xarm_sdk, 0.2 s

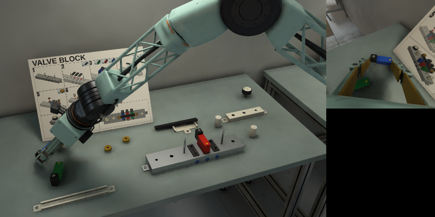R 988 -587 37, 46 -42 -78, -68 -74 0, 81. Camera 928 338 823, -28 -76 -58, -94 34 1
arm.set_servo_cartesian([988.4, -586.7, 37.2, -179.8, -38.5, -42.8])
arm.set_gripper_position(391)

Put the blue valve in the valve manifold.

arm.set_servo_cartesian([988.4, -586.7, 43.7, -179.9, -38.5, -42.8])
arm.set_gripper_position(344)
